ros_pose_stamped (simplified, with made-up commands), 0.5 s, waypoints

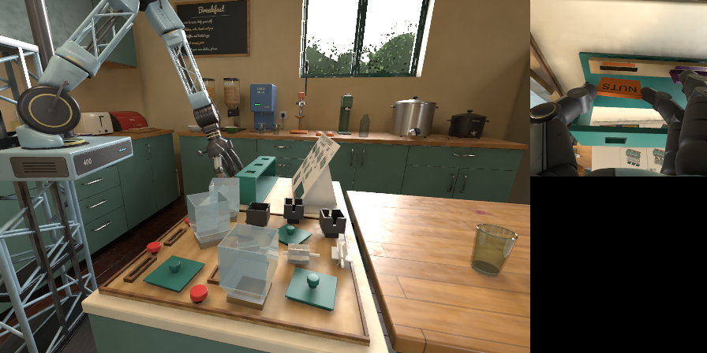R 565 233 92, 32 -9 -94, 29 96 1, 64, tips 0 -44 175, 30 95 176, 0 42 178, -30 95 176. Base. Camera 651 -780 394, 7 96 -28, 100 -7 1
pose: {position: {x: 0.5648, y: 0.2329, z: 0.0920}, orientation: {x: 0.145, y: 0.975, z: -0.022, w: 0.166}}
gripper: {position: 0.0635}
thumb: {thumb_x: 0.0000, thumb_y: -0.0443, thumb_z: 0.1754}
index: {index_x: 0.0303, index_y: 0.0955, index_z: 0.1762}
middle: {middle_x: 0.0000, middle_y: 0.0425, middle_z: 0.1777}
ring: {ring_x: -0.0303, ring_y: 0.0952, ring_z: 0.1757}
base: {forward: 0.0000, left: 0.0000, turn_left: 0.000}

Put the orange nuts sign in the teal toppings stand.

pose: {position: {x: 0.5636, y: 0.2314, z: 0.0826}, orientation: {x: 0.144, y: 0.975, z: -0.021, w: 0.169}}
gripper: {position: 0.0486}
thumb: {thumb_x: 0.0000, thumb_y: -0.0161, thumb_z: 0.1685}
index: {index_x: 0.0303, index_y: 0.0961, index_z: 0.1754}
middle: {middle_x: 0.0000, middle_y: -0.0005, middle_z: 0.1638}
ring: {ring_x: -0.0303, ring_y: 0.0949, ring_z: 0.1758}
